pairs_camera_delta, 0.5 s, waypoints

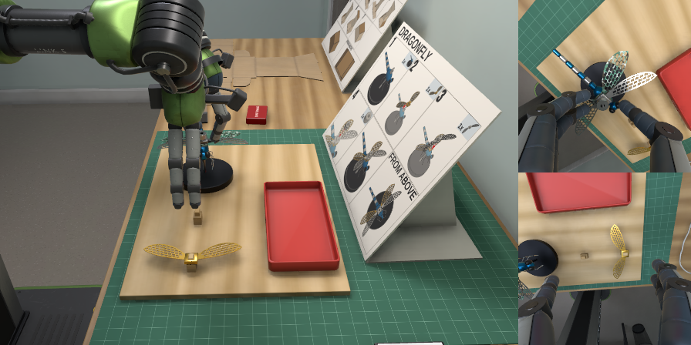R -101 -6 718, 0 84 55, 3 55 -84, 126, tips 0 -75 146, 12 74 147, -12 74 147. L -104 -81 904, -1 84 55, 75 37 -55, 40, tips 0 29 146, 12 -28 146, -12 -28 147. Base. Camera 544, 0 -84 -54

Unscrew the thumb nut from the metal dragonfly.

R: position x=+0 y=+0 z=+0 | L: position x=-4 y=-3 z=-2 rotation rx=+0.0 ry=+13.1 rz=+8.5 grip=+1 thumb thumb_x=+0 thumb_y=+0 thumb_z=+0 index index_x=+0 index_y=+0 index_z=+0 middle middle_x=+0 middle_y=-1 middle_z=+0 | base forward=+0 left=+0 turn_left=+0.0
